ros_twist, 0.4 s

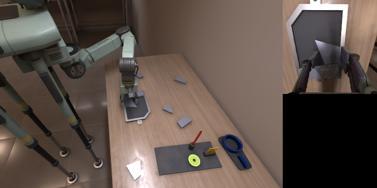R 420 -297 28, 0 0 -100, -94 35 0, 58. Base. Camera 181 -772 650, 38 57 -72, 84 -54 2

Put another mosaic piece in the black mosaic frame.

twist: {linear: {x: -0.011, y: -0.017, z: 0.094}, angular: {x: -0.15, y: -0.08, z: 0.09}}
gripper: {position: 0.058}
cmd_vel: {linear: {x: 0.000, y: 0.000}, angular: {z: 0.000}}
